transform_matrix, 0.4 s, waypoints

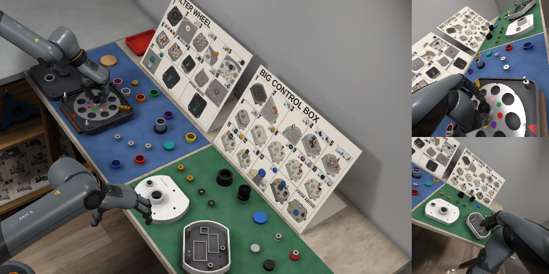R 465 -317 1073, 0 0 -100, 100 0 0, 96, tips 17 -13 122, 29 106 123, 6 107 125, -18 107 121. L 538 279 920, -1 0 -100, -89 46 1, 11, tips 17 -27 123, 25 -64 125, 6 -44 65, -14 -43 58. Base. Camera 291 -1117 2180, 30 64 -71, 93 -35 8
right matrix: 0.000 1.000 0.000 0.465 1.000 0.000 0.000 -0.317 0.000 0.000 -1.000 1.073; gripper: 0.096; thumb: 0.017 -0.013 0.122; index: 0.029 0.106 0.123; middle: 0.006 0.107 0.125; ring: -0.018 0.107 0.121
left matrix: -0.461 -0.887 -0.006 0.538 -0.887 0.461 0.001 0.279 0.002 0.006 -1.000 0.920; gripper: 0.011; thumb: 0.017 -0.027 0.123; index: 0.025 -0.064 0.125; middle: 0.006 -0.044 0.065; ring: -0.014 -0.043 0.058
base: 0.000 0.000 0.000

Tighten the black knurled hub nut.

left matrix: -0.857 -0.514 -0.010 0.539 -0.514 0.857 0.003 0.278 0.007 0.008 -1.000 0.920; gripper: 0.000; thumb: 0.017 -0.034 0.122; index: 0.025 -0.056 0.123; middle: 0.006 -0.045 0.063; ring: -0.013 -0.042 0.057
